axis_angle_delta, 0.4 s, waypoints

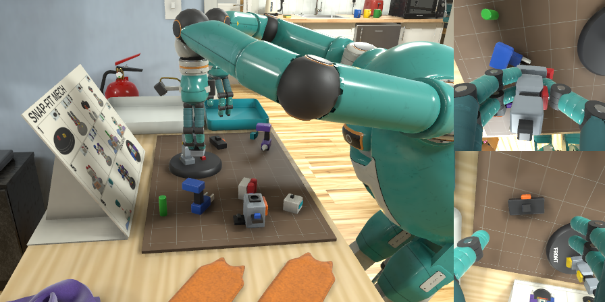R 512 -170 965, -1 2 -100, -39 92 2, 88, tips 0 -53 145, 12 52 147, -12 52 147. L 555 140 982, -3 4 -100, -8 -100 -4, 18, tips 0 18 144, 12 -16 146, -12 -16 146. Base. Camera 512 914 1302, -2 -91 -41, -100 2 1

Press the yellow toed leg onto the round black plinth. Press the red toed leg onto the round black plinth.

right position: -0.2 -0.4 -5.9; rotation: -0.90 -0.22 -0.38 1.3; gripper: 8.8; thumb: 0.0 0.0 0.0; index: 0.0 0.0 0.0; middle: 0.0 0.0 0.0
left position: -0.2 -10.9 -0.1; rotation: 0.05 -0.02 1.00 26.0; gripper: 0.3; thumb: 0.0 -2.6 -1.2; index: 0.0 2.3 -1.1; middle: 0.0 2.5 -1.2
